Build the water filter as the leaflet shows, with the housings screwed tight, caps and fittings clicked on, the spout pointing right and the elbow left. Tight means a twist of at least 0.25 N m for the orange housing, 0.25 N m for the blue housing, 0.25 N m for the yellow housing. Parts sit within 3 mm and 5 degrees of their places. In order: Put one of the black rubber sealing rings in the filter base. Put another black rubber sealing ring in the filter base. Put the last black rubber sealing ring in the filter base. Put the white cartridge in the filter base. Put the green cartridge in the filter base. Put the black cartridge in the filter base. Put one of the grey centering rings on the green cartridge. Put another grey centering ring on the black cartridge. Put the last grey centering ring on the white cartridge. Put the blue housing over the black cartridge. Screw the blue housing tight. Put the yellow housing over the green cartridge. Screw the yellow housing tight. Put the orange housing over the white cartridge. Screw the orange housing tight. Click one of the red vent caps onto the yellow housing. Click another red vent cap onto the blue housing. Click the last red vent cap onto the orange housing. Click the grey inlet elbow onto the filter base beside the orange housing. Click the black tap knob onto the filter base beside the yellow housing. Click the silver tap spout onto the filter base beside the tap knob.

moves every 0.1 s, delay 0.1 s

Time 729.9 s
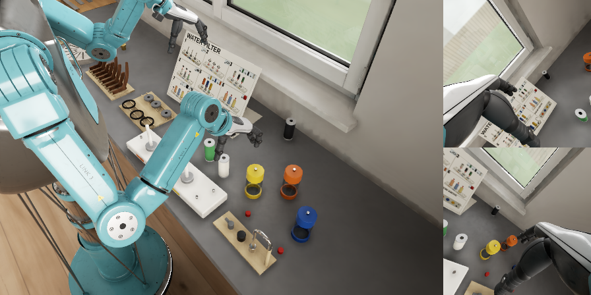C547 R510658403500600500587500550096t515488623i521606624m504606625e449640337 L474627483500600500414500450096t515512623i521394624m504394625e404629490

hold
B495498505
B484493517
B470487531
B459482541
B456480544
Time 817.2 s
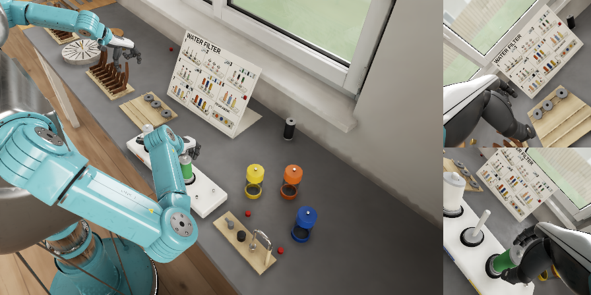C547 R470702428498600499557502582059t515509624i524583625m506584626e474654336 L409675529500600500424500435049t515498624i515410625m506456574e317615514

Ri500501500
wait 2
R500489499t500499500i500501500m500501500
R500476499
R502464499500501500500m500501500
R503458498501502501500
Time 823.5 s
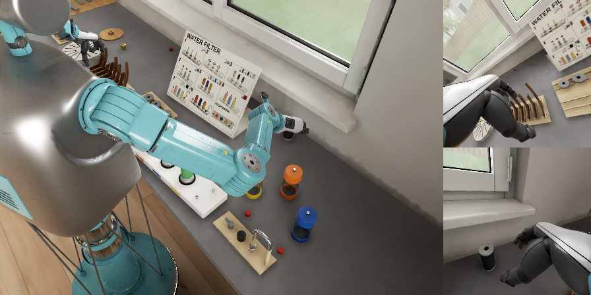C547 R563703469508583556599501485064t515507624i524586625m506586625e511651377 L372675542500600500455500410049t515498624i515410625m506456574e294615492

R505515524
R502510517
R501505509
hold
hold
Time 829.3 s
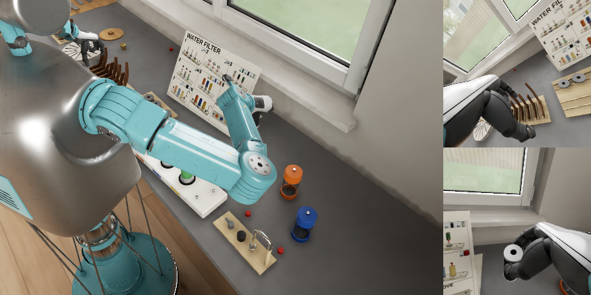C547 R527677467490582556598499518032t515521624i524568625m507569625e517638363 L372675542500600500455500411049t515498624i515410625m506456574e294615492

R455485503500484501500e503492500
R454488504500485501500
R455490505500485500500
R458493505500486500500
R464494505500488500500
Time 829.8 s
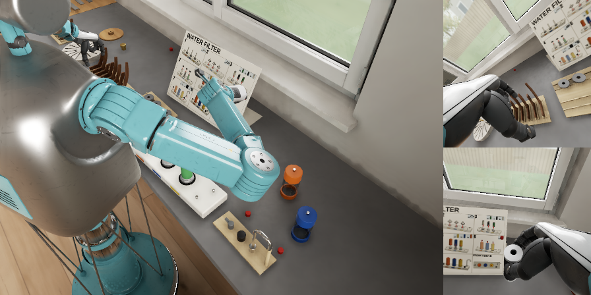C547 R503670468474582551589500545032t515522624i524568625m507569625e517636363 L372675542500600500455500411049t515498624i515410625m506456574e294615492

R473496504500492501500
R481497503500494501500
R490498501
R497499500
hold
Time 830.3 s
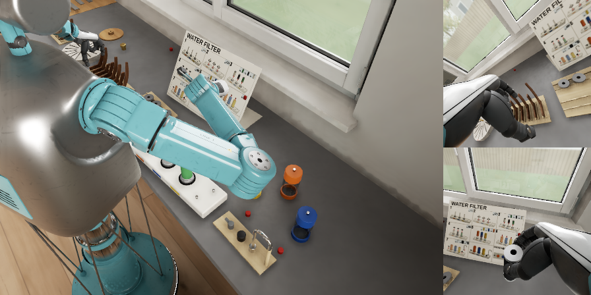C547 R489668470467582547582500557032t515522624i524568625m507569625e517640367 L372675542500600500455500411049t515498624i515410625m506456574e294615492

hold
B498502495
B492506483
B485513466
B478519451
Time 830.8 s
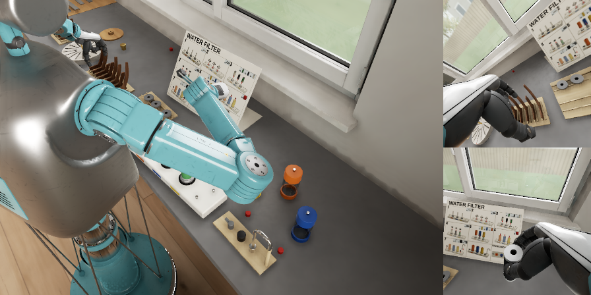C547 R490668465468582548584501554032t515522624i524568625m507569625e514640364 L375675542500600500452500412049t515498624i515410625m506456574e295615493

B474523441
B472524437
B474523439
B477520446
B482515459
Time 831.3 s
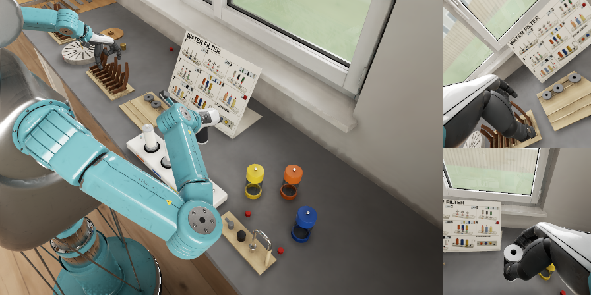C547 R484668435480582554594500534032t515522624i524568625m507569625e487640332 L390675535500600500434500425049t515498624i515410625m506456574e301615505

B490509476
hold
hold
hold
hold
